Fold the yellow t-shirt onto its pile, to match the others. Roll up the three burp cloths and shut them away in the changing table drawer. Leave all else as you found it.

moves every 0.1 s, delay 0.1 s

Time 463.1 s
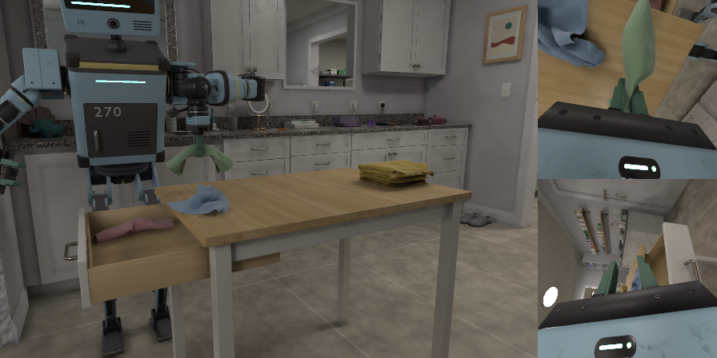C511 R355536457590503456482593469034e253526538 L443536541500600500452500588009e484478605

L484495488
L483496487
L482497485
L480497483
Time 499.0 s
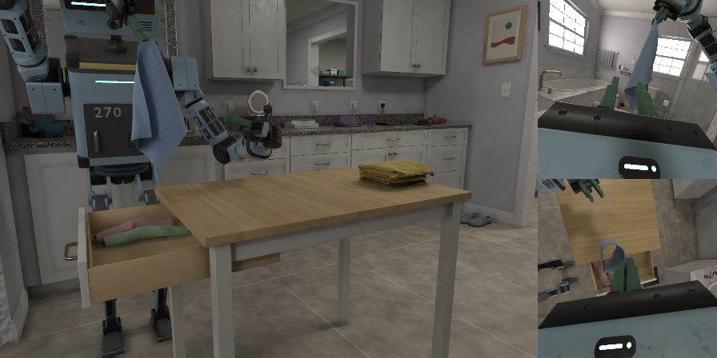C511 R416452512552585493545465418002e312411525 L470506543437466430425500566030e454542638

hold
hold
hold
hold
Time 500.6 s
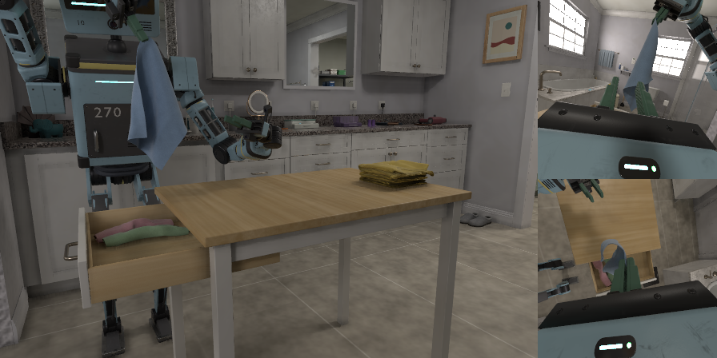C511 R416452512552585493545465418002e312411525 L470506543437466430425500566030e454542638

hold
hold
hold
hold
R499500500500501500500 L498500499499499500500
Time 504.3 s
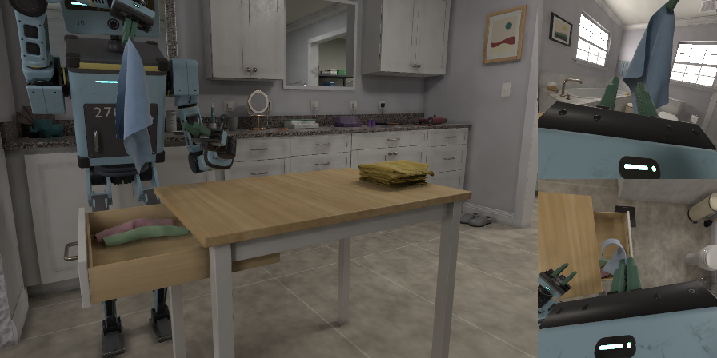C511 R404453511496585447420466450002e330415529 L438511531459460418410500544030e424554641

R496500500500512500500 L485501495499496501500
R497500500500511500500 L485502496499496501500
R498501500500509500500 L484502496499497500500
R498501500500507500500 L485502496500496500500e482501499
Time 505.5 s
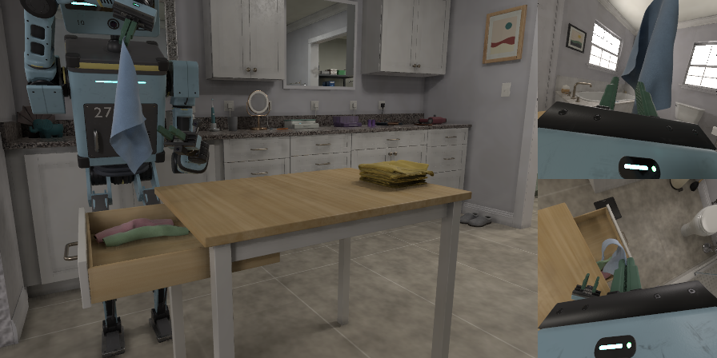C511 R401453511481585451409466476002e335415532 L421513525473456414405500530030e404555640

R499500500500502500500 L495501498500498500500
L497501499
hold
L500500500
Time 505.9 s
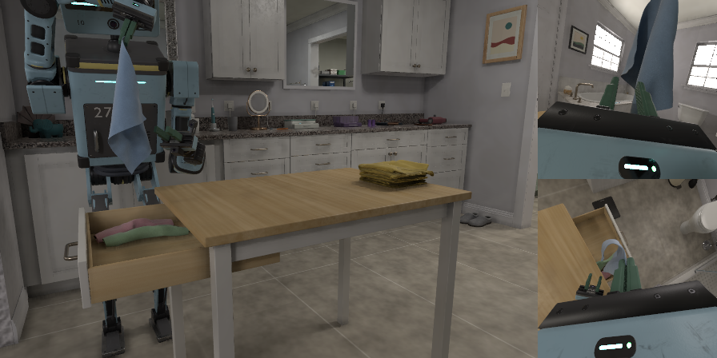C511 R401453511480585451409466478002e336415532 L420513525474456414404500528030e402555640

hold
hold
hold
hold
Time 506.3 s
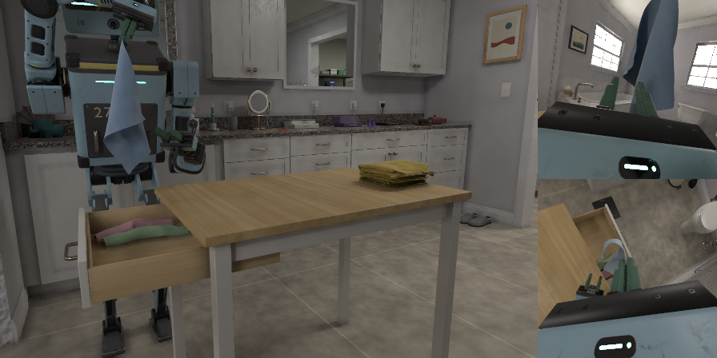C511 R401453511480585451409466478002e336415532 L420513525474456414404500528030e402555640

hold
hold
hold
hold
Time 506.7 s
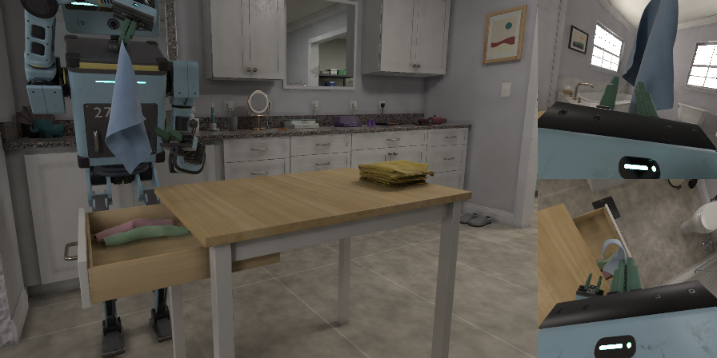C511 R401453511480585451409466478002e336415532 L420513525474456414404500528030e402555640

hold
hold
hold
hold
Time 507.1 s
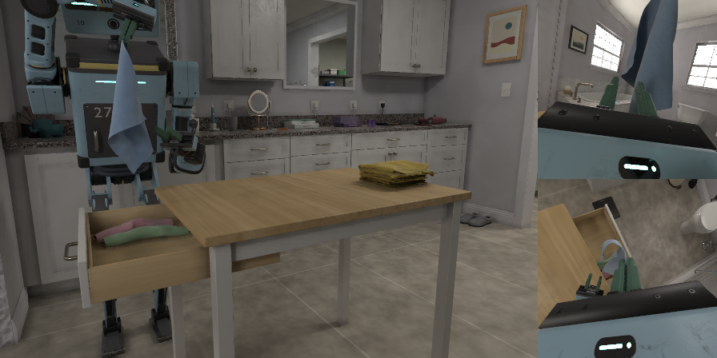C511 R401453511480585451409466478002e336415532 L420513525474456414404500528030e402555640

hold
hold
hold
hold
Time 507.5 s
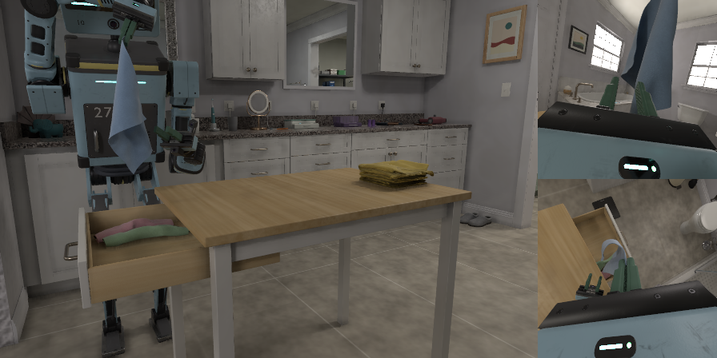C511 R401453511480585451409466478002e336415532 L420513525474456414404500528030e402555640

hold
hold
hold
hold
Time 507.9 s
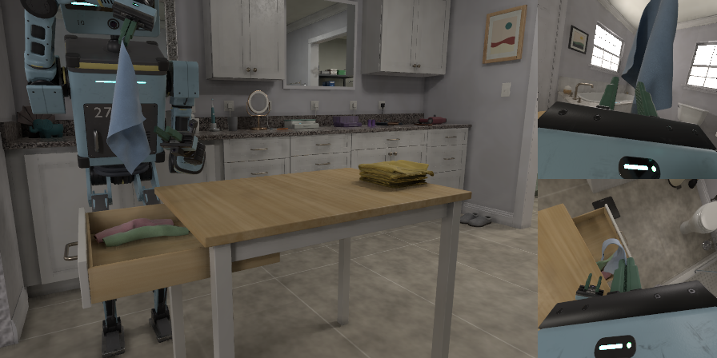C511 R401453511480585451409466478002e336415532 L420513525474456414404500528030e402555640

hold
hold
hold
hold
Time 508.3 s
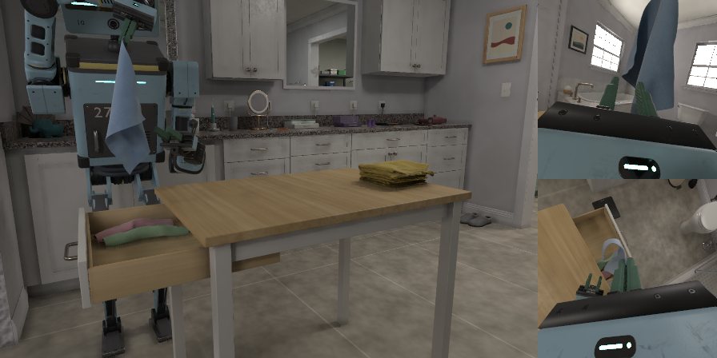C511 R401453511480585451409466478002e336415532 L420513525474456414404500528030e402555640

hold
hold
hold
hold
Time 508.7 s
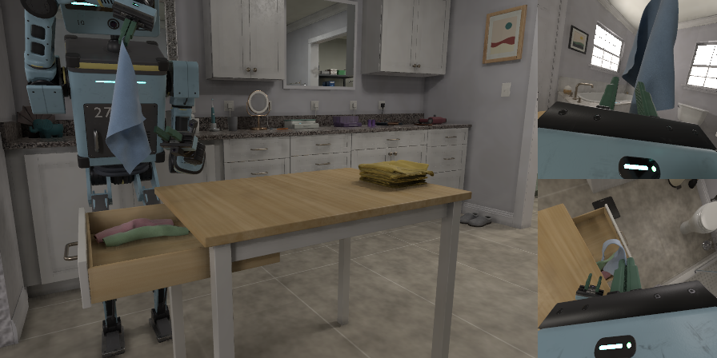C511 R401453511480585451409466478002e336415532 L420513525474456414404500528030e402555640

hold
hold
hold
hold
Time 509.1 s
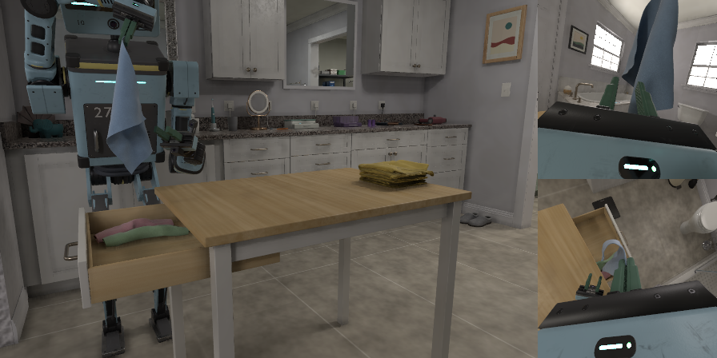C511 R401453511480585451409466478002e336415532 L420513525474456414404500528030e402555640

hold
hold
hold
hold
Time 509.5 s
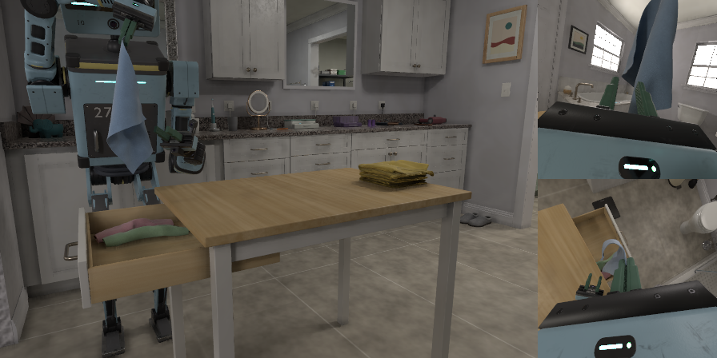C511 R401453511480585451409466478002e336415532 L420513525474456414404500528030e402555640

hold
hold
hold
hold
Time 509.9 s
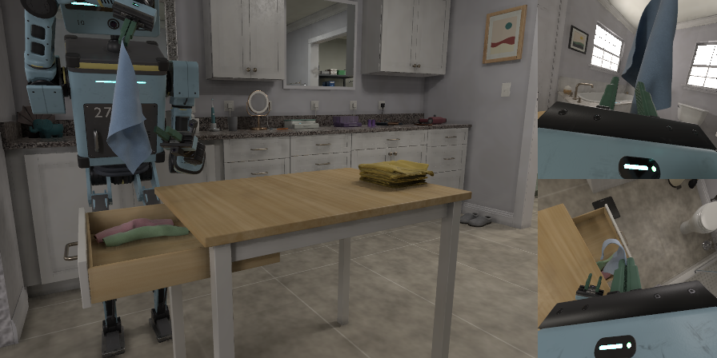C511 R401453511480585451409466478002e336415532 L420513525474456414404500528030e402555640

L501499498499502500500
L501499497499504500500
L502499495499505501500
L502498494499505501500
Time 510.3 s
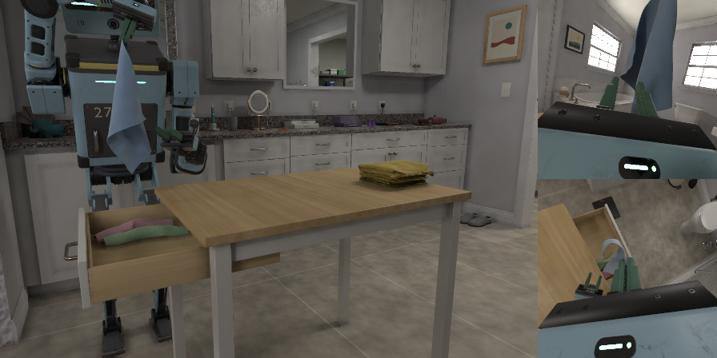C511 R401453511480585451409466478002e336415532 L420513524470455416406500533030e404555638

L502497493499505500500
L502497493499506500503
L502498494499506501500
L501497494499505501496
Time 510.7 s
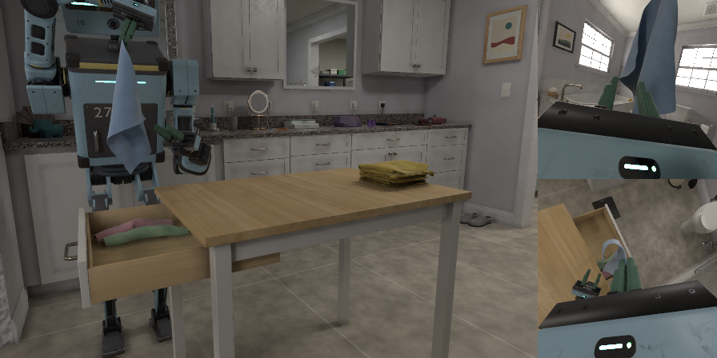C511 R401453511480585451409466478002e336415532 L421511521464453419409500541033e409555633

L499497493499504500500
L498496492498505500497
L496496491498505501500
L494495490499504501500
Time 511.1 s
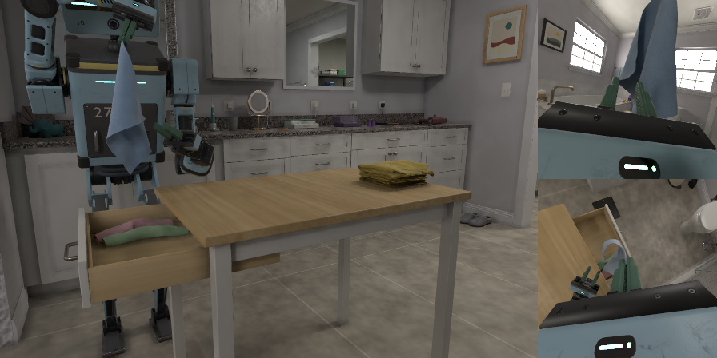C511 R401453511480585451409466478002e336415532 L420509517458451424412500548029e412554628

L493494489499503501500
L493495489499502501500
L494495490
L495496491
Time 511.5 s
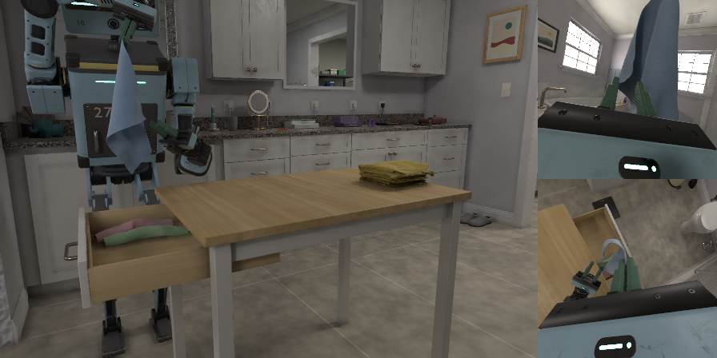C511 R401453511480585451409466478002e336415532 L417507512456450425414500550029e412553623

L495494492
L495494492
L495494492
L495495492
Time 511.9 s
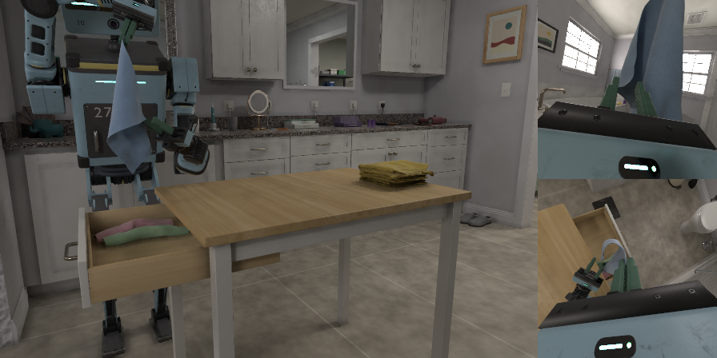C511 R401453511480585451409466478002e336415532 L415505509456450425414500550029e412552620

L495495493
L496496494
L497497495
L498497496
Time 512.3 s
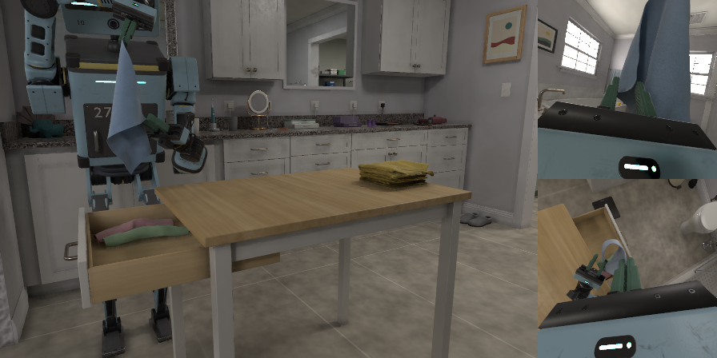C511 R401453511480585451409466478002e336415532 L413503506456450425414500550029e412551617

hold
hold
L499500500
hold
hold
